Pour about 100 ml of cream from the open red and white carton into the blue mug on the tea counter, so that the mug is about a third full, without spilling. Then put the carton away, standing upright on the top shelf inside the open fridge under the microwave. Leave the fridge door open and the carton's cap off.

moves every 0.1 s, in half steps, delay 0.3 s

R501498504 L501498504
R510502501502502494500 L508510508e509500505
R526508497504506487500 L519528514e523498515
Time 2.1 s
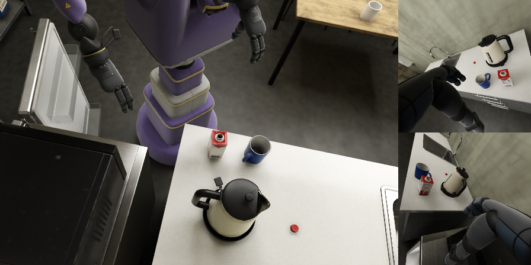C562 R457680371499600500558501419083t517489604i526592607m507592607e414581429 L548662408502600501440501580082t517511604i526408607m507408607e598633465

R541518495506510479500e451558467 L530546519e536490527
R552524494510512474500e433584458 L541560524e543498531
R557524491510514472500 L544566527
R559528490510514472500 L546572530
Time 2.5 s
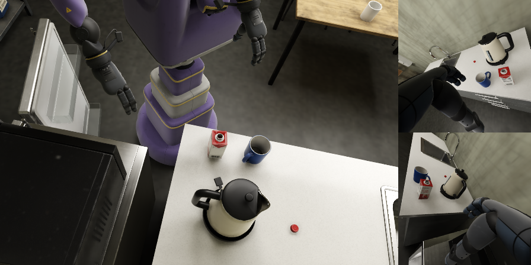C562 R463683370508600503555498416083t517489604i526592607m507592607e408587425 L552668410502600501440501580082t517511604i526408607m507408607e603632468

R559528490509514469500 L546572528
R558526492509514469500 L546572528e538538536
R558526492509514469500 L544574527
R558528492511514470500 L546574528
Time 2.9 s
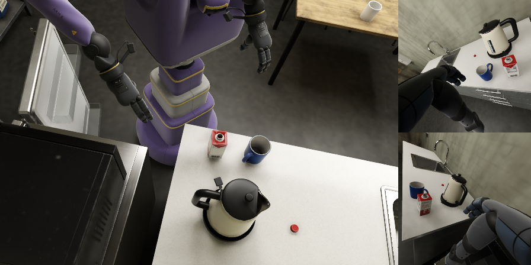C562 R474688367527596509546495412083t517489604i526592607m507592607e397605418 L561681415502600501440501580082t517511604i526408607m507408607e610636473

R558532492511514470500 L546574528
R558530492509514469500 L547572526
R558532492509514469500 L545568525
R558532492511514470500 L543564525
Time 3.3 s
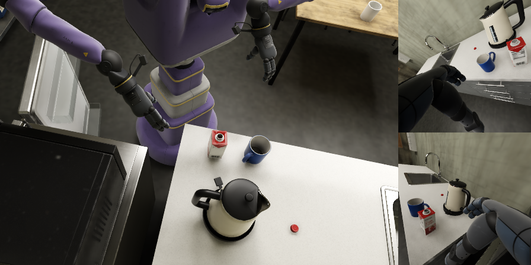C562 R488694365549586512535493407083t517489604i526592607m507592607e392630410 L570698420502600501440501580082t517511604i526408607m507408607e618645482

R555540495510516472500 L537556523
R554548494510516472500 L531550521
R551560496509514469500 L524540517
R546574499508514471500 L520530512
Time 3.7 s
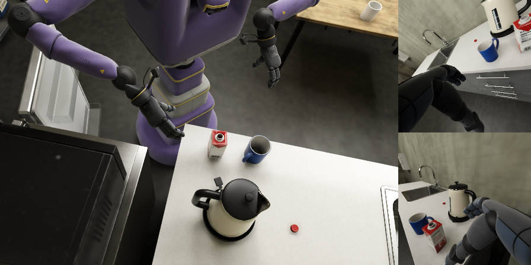C562 R503703362570570512522494403083t517489604i526592607m507592607e398655404 L581714425502600501440500580082t517511604i526408607m507408607e624655493

R537580502507512475500 L512518508
R528574504506510479500 L505506505
R522564504505508483500 L501500504
R518552503504508487500
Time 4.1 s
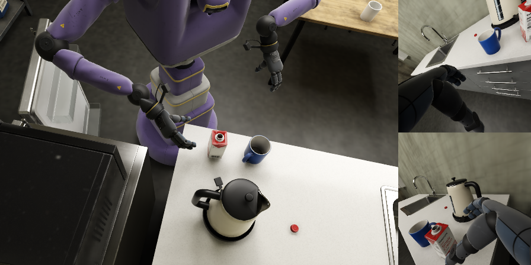C562 R512716361583555509512497401083t517489604i526592607m507592607e404674407 L585721427502600501440501580082t517511604i526408607m507408607e625659497

R512534503502504492500
R503512503501502496500
R499498502
hold
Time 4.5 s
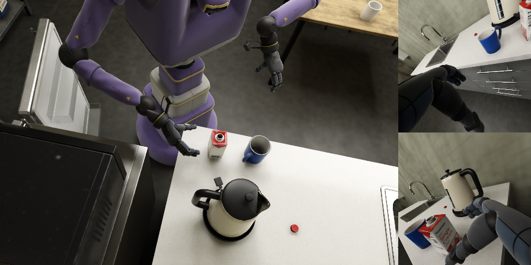C562 R517729361590544506506500400083t517489604i526592607m507592607e412694417 L585722428502600501440501580082t517511604i526408607m507408607e626659497

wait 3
R499494504 L499496504
hold
hold
R503500503
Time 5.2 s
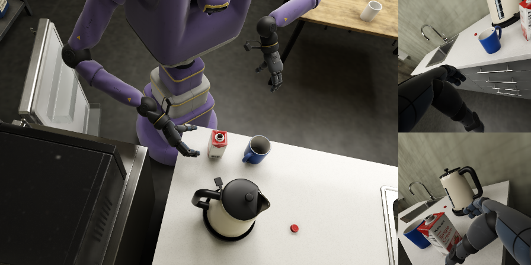C562 R517730361590543505506500400083t517489604i526592607m507592607e413696419 L585722428502600501440501580082t517511604i526408607m507408607e626659497

R521508506
R542516508
R554522507
R557522506
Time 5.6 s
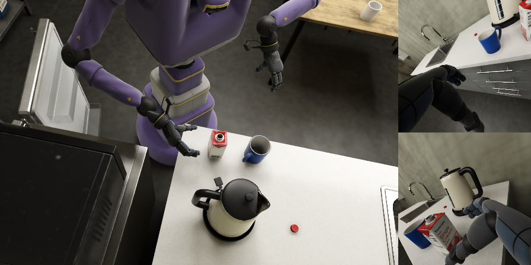C562 R517729362590543505506500400083t517489604i526592607m507592607e413696419 L585722428502600501440501580082t517511604i526408607m507408607e626659497

R554520507
R548518507
R538516507
R527510506
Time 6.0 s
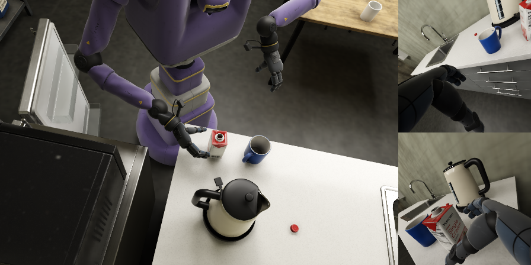C562 R528734363590543506506500400083t517489604i526592607m507592607e423702419 L585722428502600501440501580082t517511604i526408607m507408607e626659497

R514504502
hold
hold
hold
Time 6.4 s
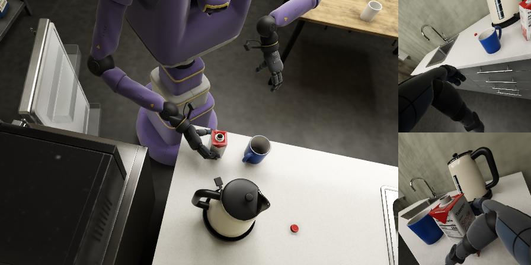C562 R537738363590543506506500400083t517489604i526592607m507592607e431706420 L585722428502600501440501580082t517511604i526408607m507408607e626659497

hold
hold
R498498501
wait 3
Rt500504501i500495500m500495500
hold
Ri500495500m500495500
Rt500507501i500495500m500495500
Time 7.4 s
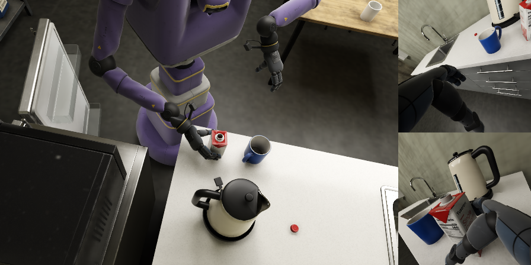C562 R537738363590543505506500400083t517489604i526592607m507592607e432707420 L585722428502600501440501580082t517511604i526408607m507408607e626659497

Ri500495500m500495500
Rt500505500i500495500m500495500
Rt500504500i500495500m500495500
Rt500503500i500495500m500495500
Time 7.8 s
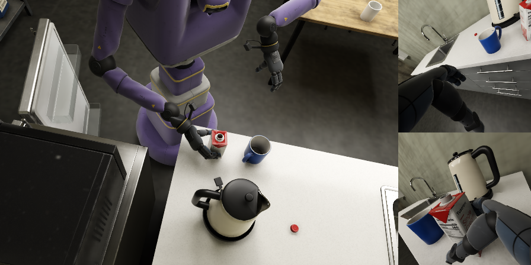C562 R537739363590543505506500400076t517494605i526586607m507586607e432707420 L585722428502600501440501580082t517511604i526408607m507408607e626659497

Rt500504500i500499500m500495500
Rt500504500i500501500m500501500
Rm500501500
Rt500504500m500501500
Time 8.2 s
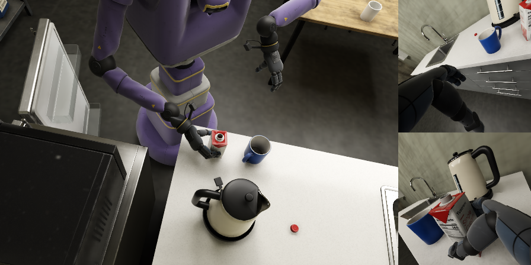C562 R537738363590543505506500400064t517501606i526580607m507580607e432707420 L585722428502600501440501580082t517511604i526408607m507408607e626659497

hold
Rt500504500
Rt500503500
Rt500503500
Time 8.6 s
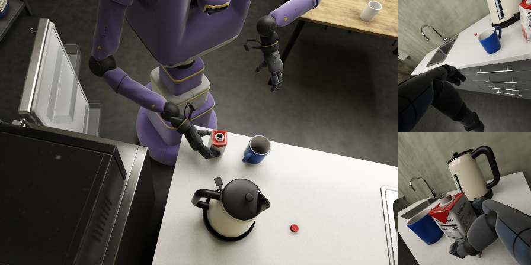C562 R537738363590543505506500400061t517504606i526581607m507581607e432707420 L585722428502600501440501580082t517511604i526408607m507408607e626659497

Rt500503500
Rt500503500
Rt500503500
hold
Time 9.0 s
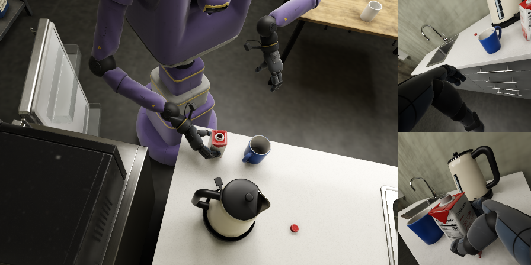C562 R537739363590543505506500400057t517508606i526581607m507581607e432707420 L585722428502600501440501580082t517511604i526408607m507408607e626659497

Ri500497500m500498500
Rt500512499i500490500m500494500
R498490501t501521496i500483499m500491500
R496478501t501524495i500482498m500491500
R493462502t502524494i500481497m500490499e480482476
R491446504m500489499
R489438501
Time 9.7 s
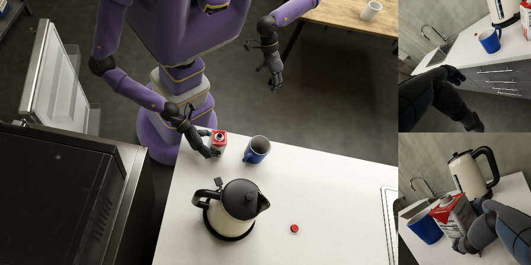C562 R537738363590543505506500400051t516512606i526579607m507579607e432706420 L585722428502600501440501580082t517511604i526408607m507408607e626659497

R489438501500498500500t504524495
R493456504
R497476503
hold
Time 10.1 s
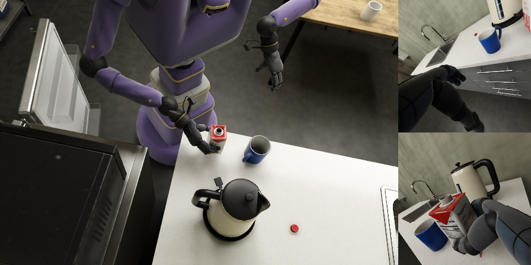C562 R534726363590543506506500400050t516512605i526578606m507578606e425700413 L585722428502600501440501580082t517511604i526408607m507408607e626659497

hold
hold
hold
hold
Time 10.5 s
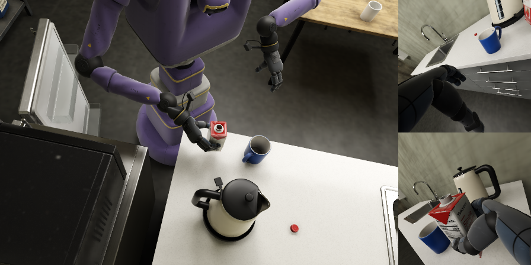C562 R534723363590543506507500400050t516512605i526578606m507578606e424699412 L585722428502600501440501580082t517511604i526408607m507408607e626659497

R499496502
hold
hold
R508486500498500506500
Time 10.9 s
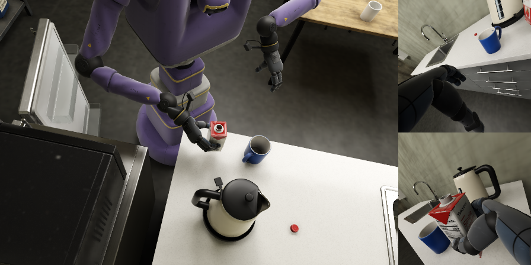C562 R534723363590543506507500400050t516512605i526578606m507578606e424699412 L585722428502600501440501580082t517511604i526408607m507408607e626659497

R519476497499500512500
R531468492498498520500
R538462490499498527500
R543454489498496530500
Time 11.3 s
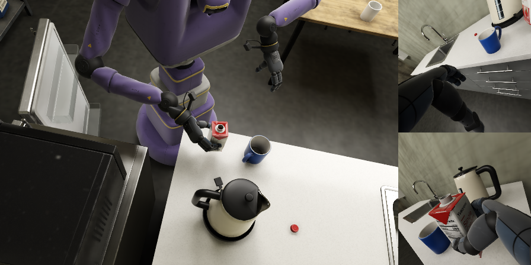C562 R536722363589546506507500400050t516512605i526578606m507578606e425698411 L585722428502600501440501580082t517511604i526408607m507408607e626659497

R546452490497496534500
R546456490496496536500
R542466491497498534500
R533480495497498534500
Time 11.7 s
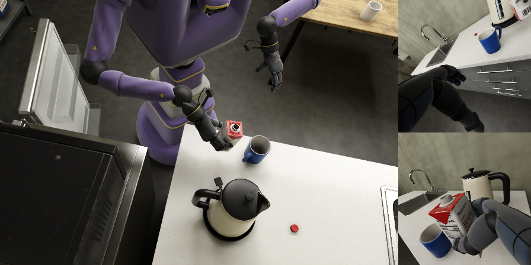C562 R544715360577563507509500400050t517512605i526578606m507578606e432691400 L585722428502600501440501580082t517511604i526408607m507408607e626659497

R525494499498498537500
R518508501498500537500
R514516502497500534500
R510520503495500532500
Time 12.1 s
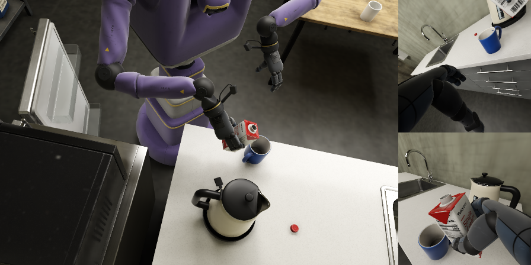C562 R552711358558581506510501401050t517512605i526578606m507578606e447685392 L585722428502600501440501580082t517511604i526408607m507408607e626659497

R510520503496500530500e550486493
R507518504496500528500
R505516504497500524500
R506512502498500520500
